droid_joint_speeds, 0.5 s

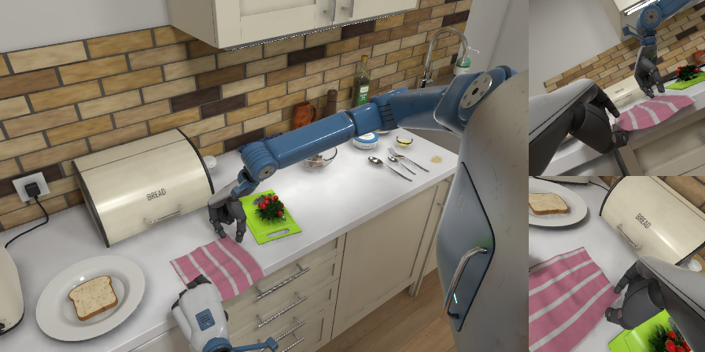R joints 27 63 -47 110 41 -64 67, 647 -388 937, -13 21 -97, 93 -32 -20, 22, tips 21 36 177, 21 97 178, 9 62 105, -14 57 94, -30 55 85. L joints 22 23 -60 91 12 1 28, 657 -164 925, 36 -67 -65, -49 46 -74, 23, tips 21 -35 177, 21 -97 178, 9 -61 106, -14 -57 93, -30 -55 85. Torso joints 567. Camera 370 439 1765, 16 -80 -58, -98 -19 -2

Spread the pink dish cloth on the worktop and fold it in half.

[0.00, 0.00, 0.00, 0.00, 0.00, 0.00, 0.00, 0.83, 0.000, 0.000, 0.000, 0.000, 0.002, 0.001, 0.000, 0.000, 0.000, 0.000, 0.000, 0.000, 0.000, 0.000, 0.000, 0.06, 0.03, -0.05, 0.07, 0.04, -0.18, 0.04, 0.93, 0.000, -0.015, 0.000, 0.000, 0.020, -0.001, 0.000, 0.000, 0.000, 0.000, 0.000, 0.000, 0.000, 0.000, 0.000, 0.000]
